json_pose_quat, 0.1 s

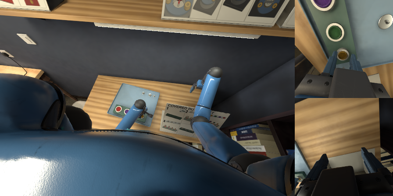R 575 -277 211, 0 0 -100, 0 -100 0, 94. L 325 124 68, 0 0 -100, 87 -49 0, 37. Base. Camera 91 16 892, 44 11 -89, 25 -97 0
{"right": {"position": [0.575, -0.277, 0.211], "rotation": [0.000, 1.000, 0.000, 0.000], "gripper": 0.094}, "left": {"position": [0.325, 0.124, 0.068], "rotation": [0.001, -0.864, -0.503, -0.002], "gripper": 0.037}, "base": [0.000, 0.000, 0.000]}

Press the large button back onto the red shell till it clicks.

{"left": {"position": [0.339, 0.128, 0.075], "rotation": [0.001, -0.841, -0.541, -0.002]}}
